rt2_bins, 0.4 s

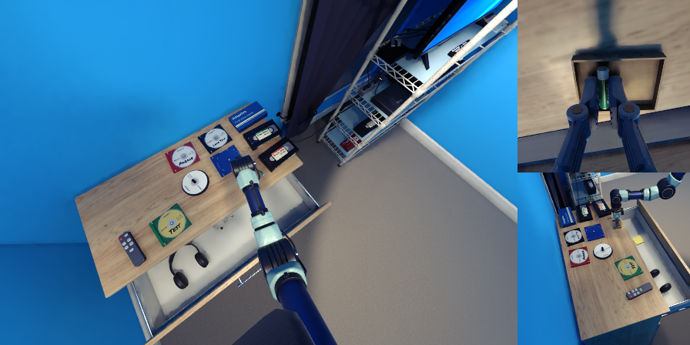R 465 -120 819, -1 0 -100, -22 -98 0, 9. Base. Camera 246 -32 1598, 30 -21 -93, -57 -82 0

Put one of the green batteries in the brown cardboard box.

0 128 128 127 128 128 128 254 128 128 128
